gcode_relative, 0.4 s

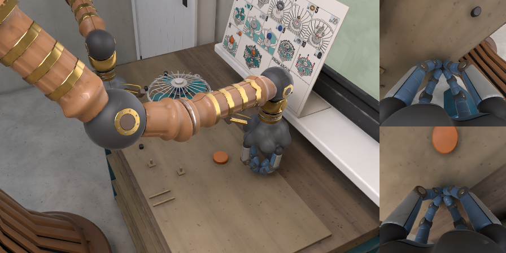R 732 -300 32, 0 0 -100, 100 0 0, 11, tips 0 -16 179, 16 -2 180, 1 15 180, -15 0 180. L 411 60 33, 1 0 -100, 0 -100 0, 11, tips 0 15 180, 17 1 182, 0 -15 181, -14 0 180. Base. Camera 230 -881 819, 33 68 -65, 90 -43 0

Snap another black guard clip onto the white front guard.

T1 G91 G1 X0.1 Y-1.0 Z10.3 A0.0 B0.0 C0.0 S0.0
T1 M100 (thumb) 0.0 6.4 -1.7
T1 M100 (index) -1.3 0.7 -2.3
T1 M100 (middle) -0.7 -7.3 -2.5
T1 M100 (ring) 6.8 0.1 -2.2
T2 G91 G1 X-0.4 Y-0.1 Z10.6 A0.0 B0.0 C0.0 S0.0
T2 M100 (thumb) 0.0 -5.6 -1.3
T2 M100 (index) -1.8 -0.1 -1.9
T2 M100 (middle) -0.9 7.7 -2.1
T2 M100 (ring) 6.5 -0.1 -2.3
